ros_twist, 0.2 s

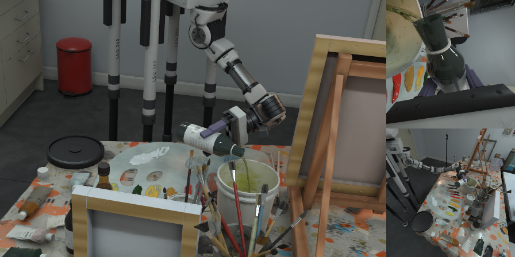R 724 -397 973, -13 -95 -29, 7 -31 95, 59. Camera 1645 -1257 1697, -66 58 -48, 63 78 8

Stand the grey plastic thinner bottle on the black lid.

twist: {linear: {x: 0.001, y: 0.004, z: -0.002}, angular: {x: 0.07, y: -0.20, z: 0.00}}
gripper: {position: 0.049}
